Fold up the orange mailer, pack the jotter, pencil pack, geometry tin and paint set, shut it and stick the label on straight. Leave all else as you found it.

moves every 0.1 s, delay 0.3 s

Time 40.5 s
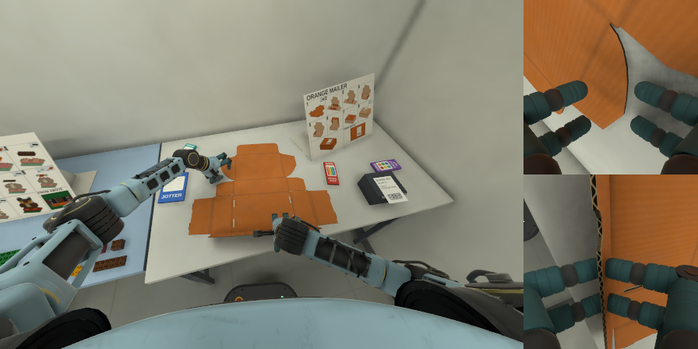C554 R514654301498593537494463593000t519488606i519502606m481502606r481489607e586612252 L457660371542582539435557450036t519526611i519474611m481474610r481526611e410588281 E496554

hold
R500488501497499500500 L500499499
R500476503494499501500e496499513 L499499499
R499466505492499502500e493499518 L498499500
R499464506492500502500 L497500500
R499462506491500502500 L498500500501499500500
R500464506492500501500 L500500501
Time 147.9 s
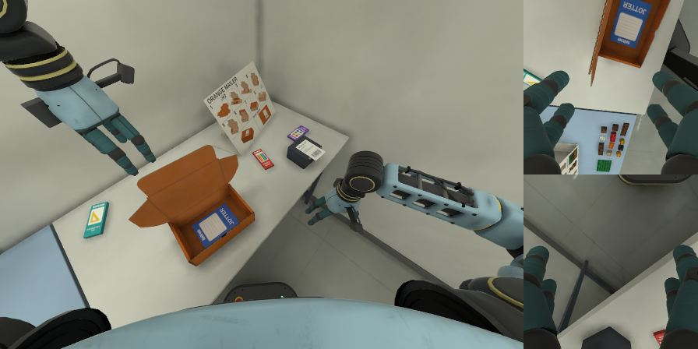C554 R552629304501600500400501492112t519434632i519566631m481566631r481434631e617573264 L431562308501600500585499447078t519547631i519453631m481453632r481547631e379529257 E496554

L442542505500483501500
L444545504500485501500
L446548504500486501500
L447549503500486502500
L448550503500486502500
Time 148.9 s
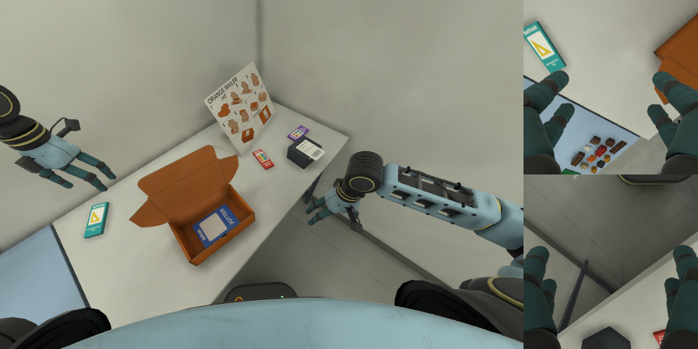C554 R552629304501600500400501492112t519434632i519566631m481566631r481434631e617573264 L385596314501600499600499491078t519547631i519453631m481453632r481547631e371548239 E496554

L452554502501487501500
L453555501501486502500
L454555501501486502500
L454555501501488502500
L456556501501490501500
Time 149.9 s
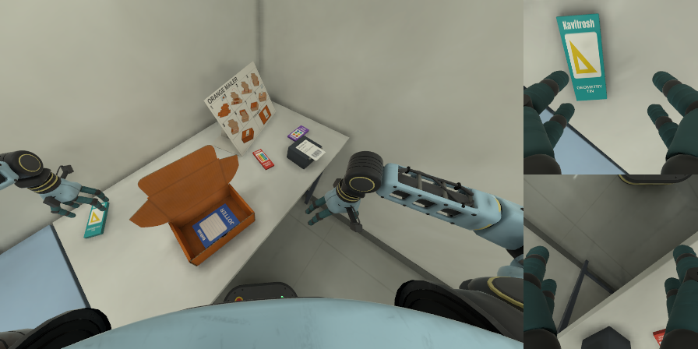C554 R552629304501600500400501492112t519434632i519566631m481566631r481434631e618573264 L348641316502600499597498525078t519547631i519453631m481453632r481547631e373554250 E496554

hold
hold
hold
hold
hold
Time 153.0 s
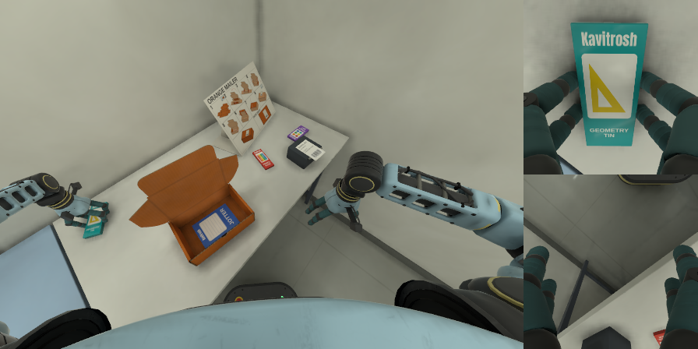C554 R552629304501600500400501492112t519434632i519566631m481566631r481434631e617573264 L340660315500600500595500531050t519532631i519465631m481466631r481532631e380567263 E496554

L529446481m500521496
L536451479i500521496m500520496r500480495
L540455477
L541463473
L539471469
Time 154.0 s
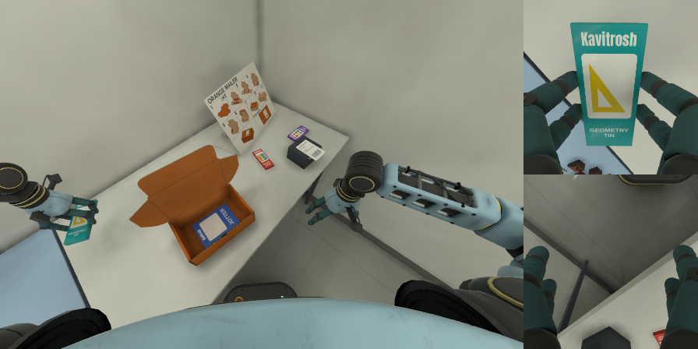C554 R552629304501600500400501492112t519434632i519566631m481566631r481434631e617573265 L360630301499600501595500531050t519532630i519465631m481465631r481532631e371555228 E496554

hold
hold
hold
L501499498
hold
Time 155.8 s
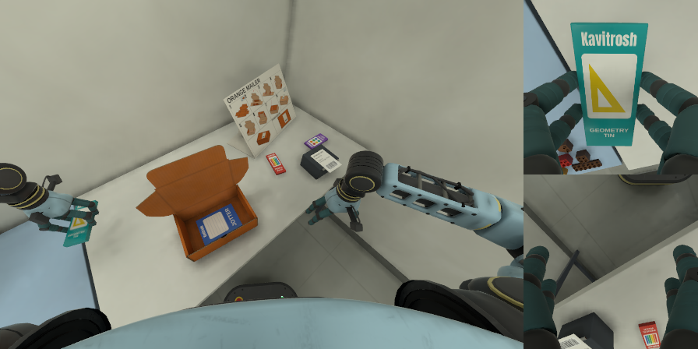C554 R553629304501600500400501492112t519434632i519566631m481566631r481434631e619573269 L361629300500600500595500531051t519532630i519465631m481465631r481532631e373555225 E496554

B521458580
B520459578
B518461573
B517464566
B515468558
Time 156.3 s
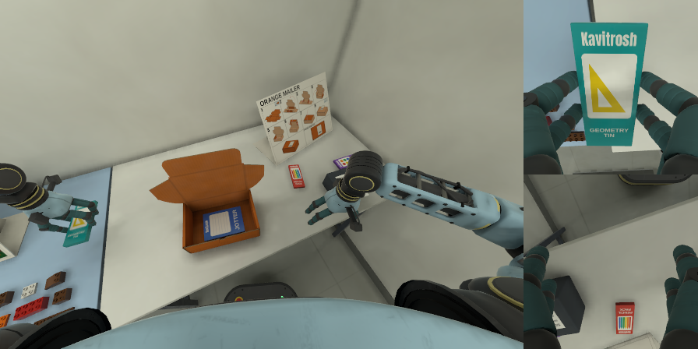C554 R552629304501600500400501492112t519434632i519566631m481566631r481434631e617573265 L360629300500600500595500531051t519532630i519465631m481465631r481532631e371555227 E496554

B512473549
B509479539
B507485528
B504492516
hold
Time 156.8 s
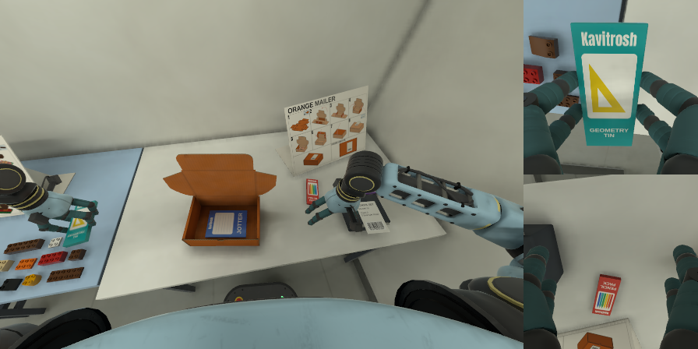C554 R552629304501600500400501492112t519434632i519566631m481566631r481434631e617573264 L360629300500600500595500531051t519532630i519465631m481465631r481532631e370555226 E496554

hold
hold
hold
hold
R504507518500506500500t500504500i500495500m500495500r500506501
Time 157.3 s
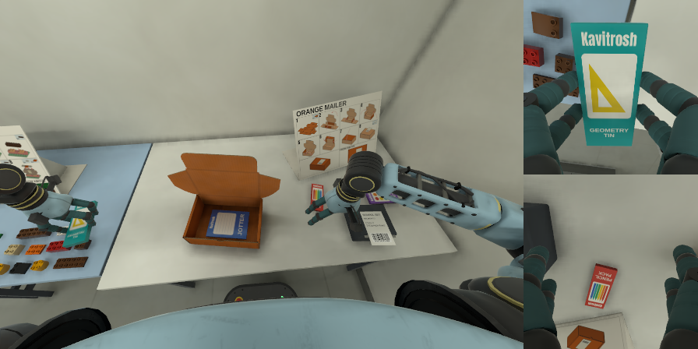C554 R552629304501600500400501492112t519434632i519566631m481566631r481434631e617573264 L361629300500600500595500531051t519532630i519465631m481465631r481532631e371555226 E496554

R505514535500512501500t500512500i500488500m500488500r500513501
R507520550500515501500r500513500
R507522556501514501500t500510499i500490499m500490499r500511499
R508524558501512500500t500510499i500490499m500490499r500510499
R508526557501511500500t500510500i500489500m500490500r500509500
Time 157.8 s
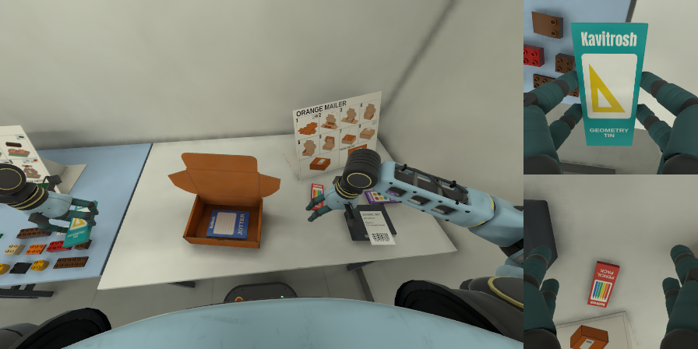C554 R553631309501600500400501497107t519439632i519562632m481561632r481439632e616575266 L361629300500600500595500531051t519532630i519465631m481465631r481532631e371555227 E496554

R508533551501511500500t500506500i500490501m500490501r500510501
R506537541501510500500t500503500i500496500m500496500r500504500
R504530527t500507500i500489500m500489500r500512500
Rt500516499i500477498m500477498r500523498
Rt500499500i500501500m500501500r500498500
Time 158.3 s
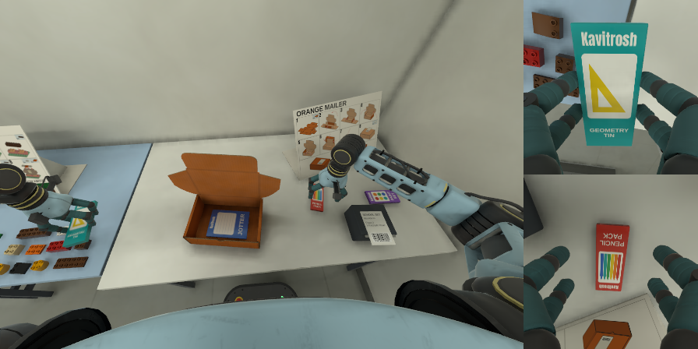C554 R556643333500600498401500517074t519455631i519545632m481545632r481456631e605584276 L361629300500600500595500531051t519532630i519465631m481465631r481532631e371555226 E496554

hold
Rt500491500m500513500
hold
hold
hold
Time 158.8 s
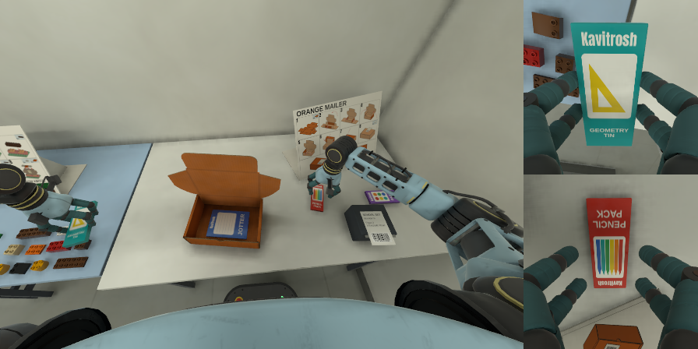C554 R557649339500600499402500521062t519459631i519538632m481537632r481463632e603586278 L361629300500600500595500531051t519532630i519465631m481465631r481532631e371555226 E496554

R502500499
hold
hold
hold
R501513499
R501526498
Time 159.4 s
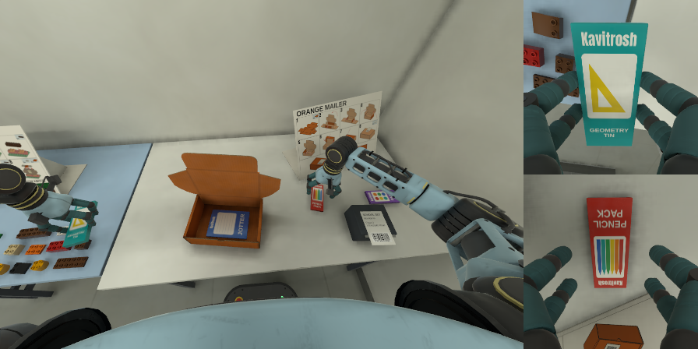C554 R557649339500600500402500521072t519456631i519544632m481544631r481456631e603586278 L361629300500600500595500531051t519532630i519465631m481465631r481532631e371555226 E496554

R501533497
R501531498t500506500i500495500m500494500r500505500
R501522498t500512500i500489500m500488500r500511500
R501513499t500512500r500511500
R500506499t500512500i500489500m500488500r500511500
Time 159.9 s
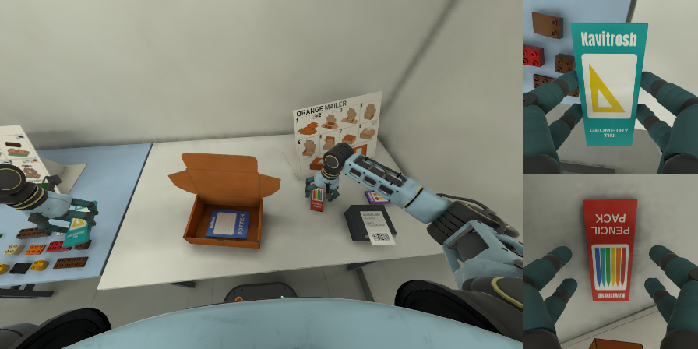C554 R557657338500600499402500521071t519456631i519544632m481544631r481456631e602588277 L361629300500600500595500531051t519532630i519465631m481465631r481532631e371555226 E496554

R501503499t500505500i500490500m500495500r500510500
Rt500505500i500495500m500495500r500505500
Rt500499500i500500499m500501500r500505500
Rt500505499i500493499m500493499r500506499
Rt500511497i500483496m500483496r500516496
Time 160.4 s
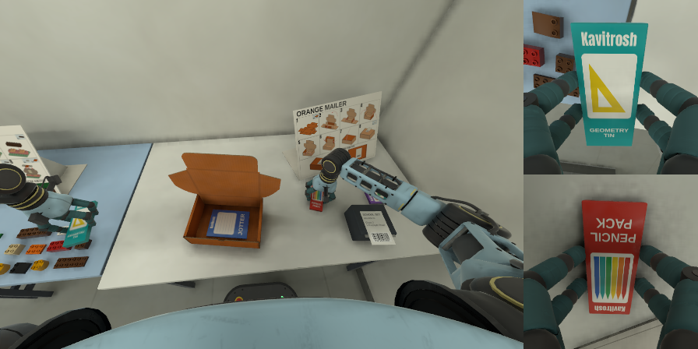C554 R557661339500600500402500521047t519470631i519533632m481532631r481468631e600590277 L361629300500600500595500531051t519532630i519465631m481465631r481532631e371555227 E496554

Rt500517495i500474493m500473492r500524493
Rt500517495i500473492m500473492r500525493
hold
Ri500474493
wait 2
R502492498
R501479497
R498462490t500514496i500476494m500476493r500521494
R493450479500502500500t500514497i500477495m500477494
R486449466500511500500r500520495
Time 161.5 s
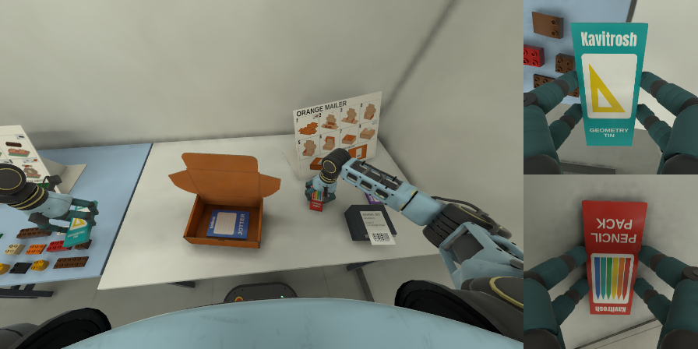C554 R557661338500600500402500521043t519472630i519532631m481530631r481471631e601589277 L361629300500600500595500531051t519532630i519465631m481465631r481532631e371555227 E496554

R480454455500521500500t500513497i500478495m500478494
R472463449499529500500r500519495
R466471446499531500500e502501495
R458478448499531500500
R452485451499531500500
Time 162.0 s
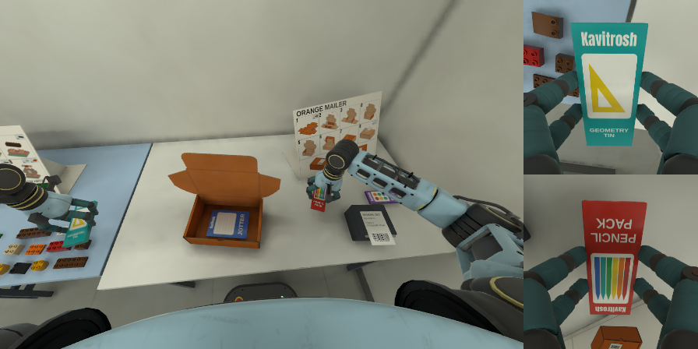C554 R553643330500600501405500530044t519472630i519532631m481530631r481470631e606585274 L361629300500600500595500531051t519532630i519465631m481465631r481532631e371555226 E496554

R445491456499530501500
R441496462499530501500e461527518
R436499469499529501500e455520527
R434501476500528501500e451509535
R432502483500528501500e446500539
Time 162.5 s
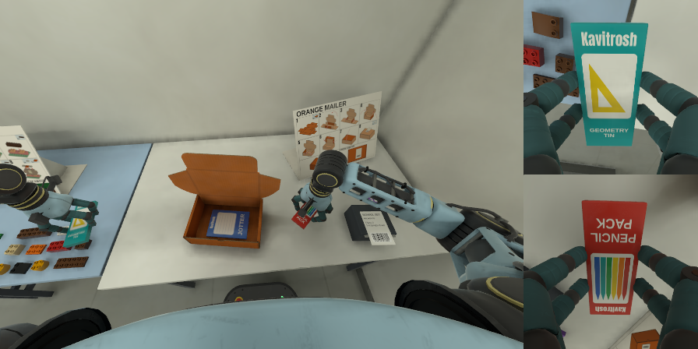C554 R536635310501600501426500568044t519472630i519532631m481530631r481470631e603589274 L361629300500600500595500531051t519532630i519465631m481465631r481532631e371555227 E496554

R431501489500527501500t500513497m500479494e441497537
R431500496500527501500e437493534
R430498501500527501500e433495526
R431495506500528501500e431496517
R431493511500528501500
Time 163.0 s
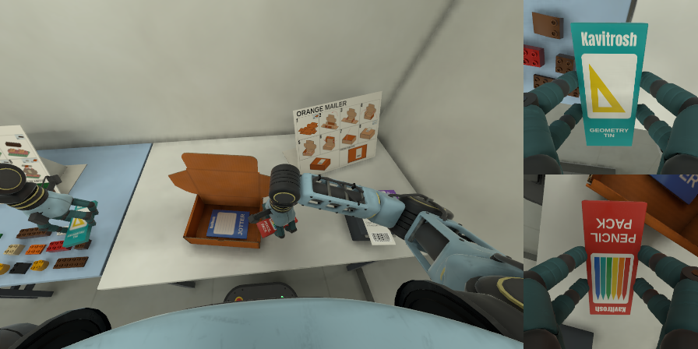C554 R508635300500600500459500591044t519472630i519532631m481530631r481470631e583594287 L361629300500600500595500531051t519532630i519465631m481465631r481532631e371555226 E496554

R432492514500524501500
R437492516501519501500
R455494512501512502500
hold
hold
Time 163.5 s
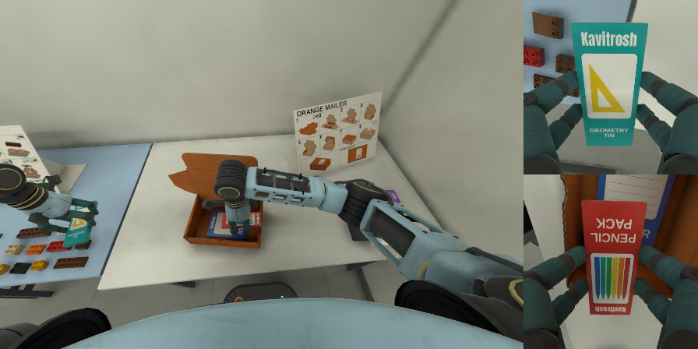C554 R477633304501600499499501600044t519472630i519532631m481530631r481470631e549591295 L361629300500600500595500531051t519532630i519465631m481465631r481532631e371555226 E496554

hold
hold
hold
R500512505
R500525510
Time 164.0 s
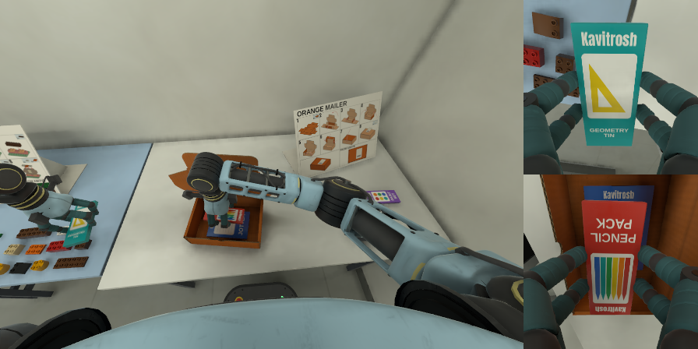C554 R469632307500600500507500600044t519472630i519532631m481530631r481470631e543590294 L361629300500600500595500531051t519532630i519465631m481465631r481532631e371555226 E496554

R501539511
R501546508
R502549503
R501547500t500509498i500484496m500484496r500514497
R501538499t500503499i500495499m500494499r500505499
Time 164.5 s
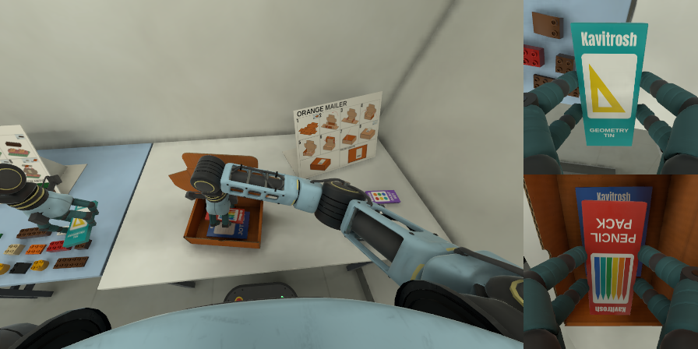C554 R468639309500600500507500600044t519472630i519532631m481530631r481470631e543591293 L361629300500600500595500531051t519532630i519465631m481465631r481532631e372555226 E496554

R501528499t500499500i500501500m500501500r500499500
R502516499t500497500i500503500m500503500r500497500
Rt500495500i500505500m500505500r500495500
Rt500489500i500509500m500510500r500490500
Ri500511500m500511500r500490500
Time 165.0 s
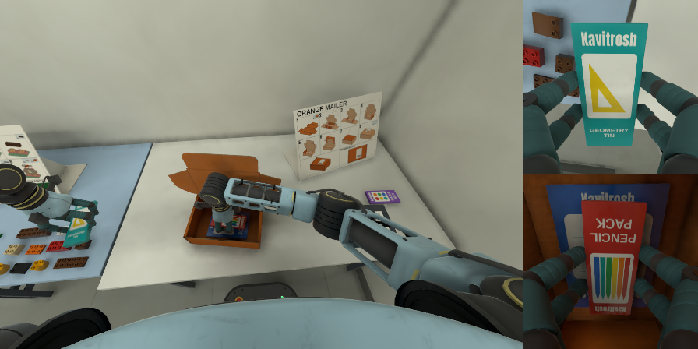C554 R468656310500600500507500600046t519471630i519533631m481531631r481469631e542596289 L361629300500600500595500531051t519532630i519465631m481465631r481532631e371555226 E496554

Rt500494500i500510500m500511500r500489500
Ri500508500m500508500r500491500
Rm500506500
hold
R501491499i500498500m500499500r500500501e499495505 L505499499500508500500t500494499i500511498m500510499r500489498
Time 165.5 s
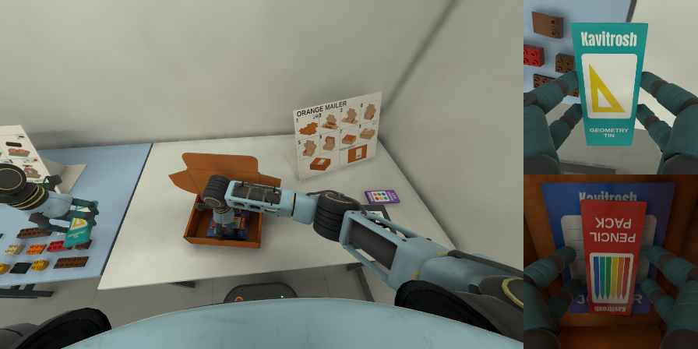C554 R468658310500600500507500600066t519460631i519542631m481541631r481461631e542596289 L361629300500600500595500531051t519532630i519465631m481465631r481532631e371555227 E496554

R501473499t500504500i500495500m500494500r500506500 L513499500500522500500t500499500i500499500m500499500r500499500
R501455500t500508500i500488500m500487500r500513500 L527498501500536500500t500499500i500501500m500501500r500499500
R501444499t500511499i500483499m500482499r500519498 L543498502500543500500t500499500i500501500m500501500r500499500
R506444494t500497500i500499500m500500501r500499500 L557498502500543500500t500499500
R513449484t500493501m500505500r500494500 L566498503500540500500t500496499i500507499m500507499r500493499
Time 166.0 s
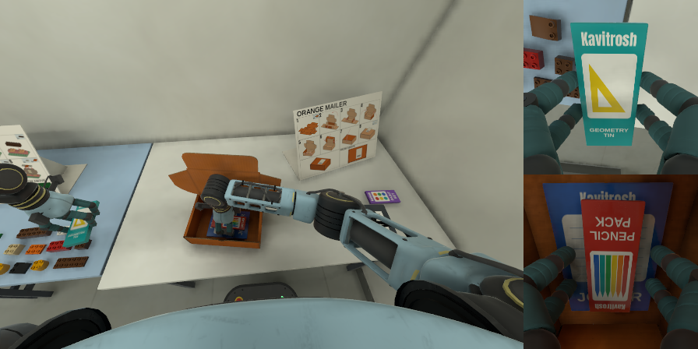C554 R468655310500600500507500600068t519460630i519544631m481544631r481456631e543595290 L362629300500600500597500523052t519532631i519464631m481464631r481532631e372555226 E496554

R523458476t500492501r500491501e520491510 L571498503500537500500t500493499i500512498m500512498r500489498
R533467470e530485515 L573498504500534499500i500512499m500512499r500488498
R542474471m500502500e540476519 L573498504500531499500i500510499m500510499r500490498
R549480474e546474518 L573499504500529499500t500495500i500508500m500508500r500492499
R554484481e551472514 L573499504500528499500t500496500i500507500m500507500
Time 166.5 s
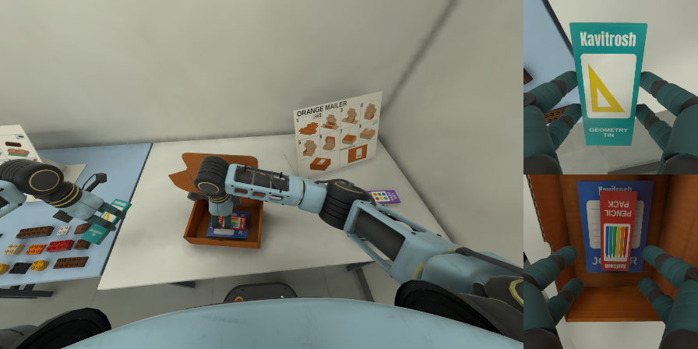C554 R471635307499600501507500600062t519461631i519538631m481538631r481462631e547591294 L384629302499600500594501466052t519532630i519464631m481464631r481532631e371554229 E496554

R558487488e554478506 L573499503500528499500i500506500m500506500r500494500
R559490497e556482499 L573498503500528499500t500497500e511492552
R560493504 L574498503500528499500i500506499m500506499r500495499
R559497510 L573498504500528499500m500505499r500495499
R558500515 L573499504500529499500i500505499
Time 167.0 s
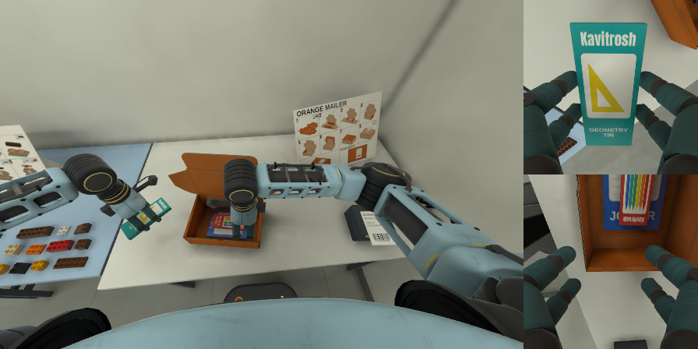C554 R490626297499600501507499600064t519460631i519540631m481540631r481460631e566582300 L413629303499600500571500430052t519532631i519464631m481464631r481532631e372553243 E496554

R556503519 L573500504500531499500
R555505523 L573501504500534499500e541497561
R553508526 L572504504500536499500e546497558
R551512529 L569509503500535499500
R541512524 L556511502501527499500
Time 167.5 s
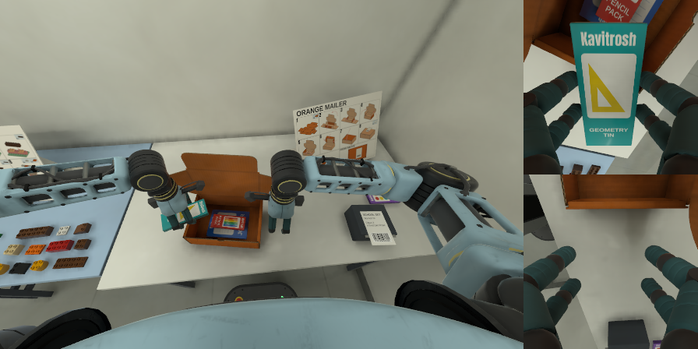C554 R513625302499600500507500600064t519460631i519540631m481540631r481460631e589577294 L442629305499600500537500407053t519532631i519464631m481464631r481533631e381550267 E496554

R525508515 L535507501501516499500
R511503506 L516503500
hold
hold
hold
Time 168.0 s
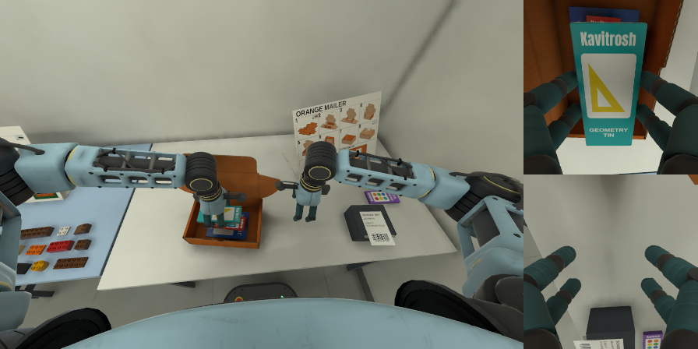C554 R531629312499600500507501600064t519460631i519540631m481540631r481460631e602573285 L466632306499600500495500400053t519532631i519464631m481464631r481532631e397551286 E496554

hold
hold
L499500500
L498500500
hold
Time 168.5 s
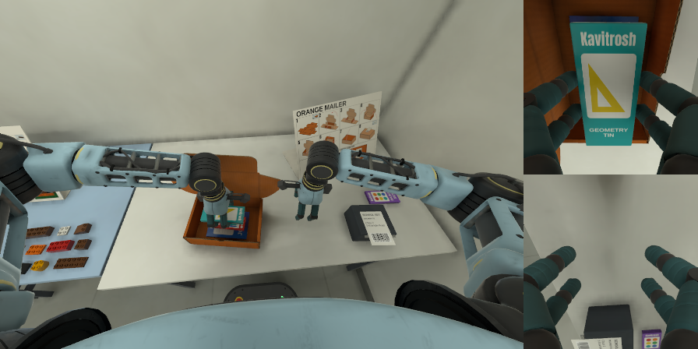C554 R532630312499600500507500600064t519460631i519540631m481540631r481460631e604573285 L468632307500600500493500400053t519532631i519464631m481464631r481532631e399551287 E496554

hold
hold
hold
L500511504
L500523509
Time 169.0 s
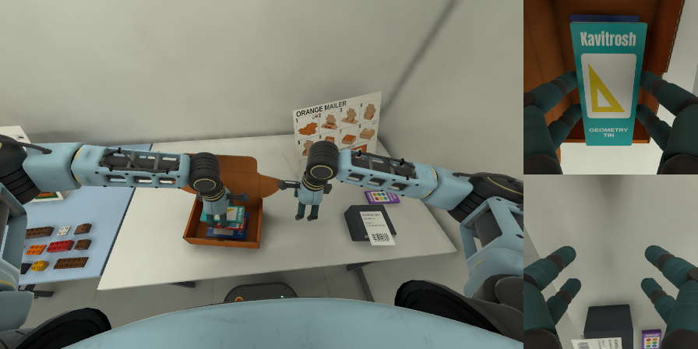C554 R532630312500600500507500600064t519460631i519540631m481540631r481460631e604573285 L468633307500600500493500400053t519532631i519464631m481464631r481532631e399551287 E496554

L500537510
L500543507
L500544502e513522506
L500541500t500498500i500504500m500504500r500496500e512520505
L500532499t500499500i500501500m500501500r500499500
L499523499t500501500i500499500m500499500r500501500
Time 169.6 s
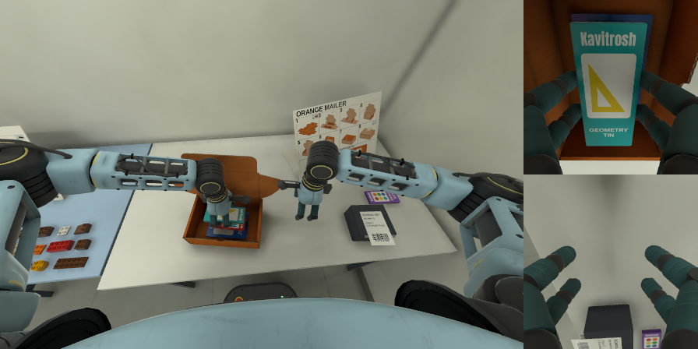C554 R532630312500600500507500600064t519460631i519540631m481540631r481460631e603573284 L468643310500600500493500400053t519532631i519464631m481464631r481532631e401557288 E496554

L499513498t500503500i500497500m500497500r500503500
Lt500505500i500495500m500495500r500505500
Lt500510500i500491500m500491500r500510500
L500500499t500508500i500494500m500494500r500508500
Li500498500m500498500
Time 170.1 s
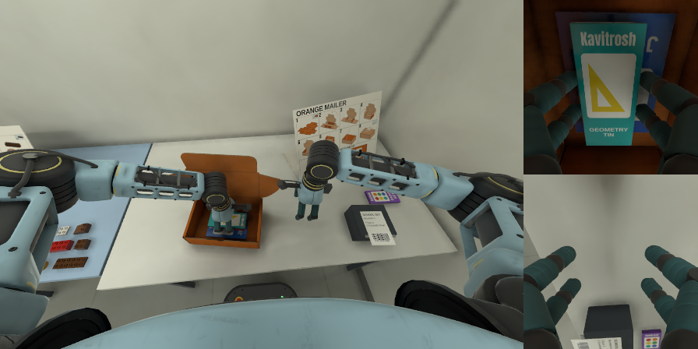C554 R532629312499600500507500600064t519460631i519540631m481540631r481460631e603573285 L468655310500600500493500400055t519534631i519462631m481462631r481534631e404562289 E496554

hold
hold
R514489512500499500500t500494500i500506500m500506500r500494500 L500496499
R529478525500498500500t500492500i500508500m500508500r500492500 L500493499
R542471535 L500490499
R549470537500498500500 L500489499
